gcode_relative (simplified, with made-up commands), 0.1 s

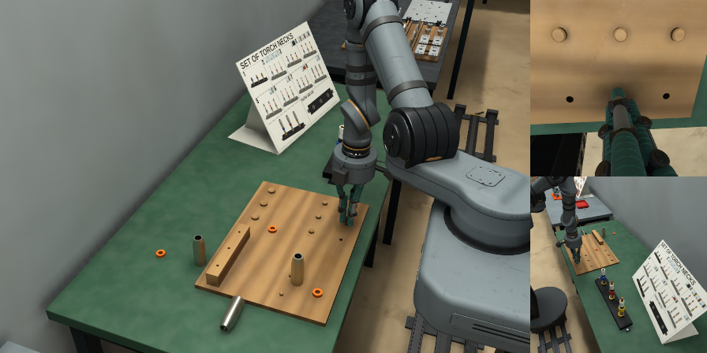R 344 -256 33, 0 0 -100, 68 -74 0, 9. Base. Camera 168 782 892, 29 -76 -58, -93 -36 0

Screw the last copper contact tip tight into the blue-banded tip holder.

G91 G1 X3.9 Y-12.4 Z14.9 A0.0 B0.0 C2.1 S0.0
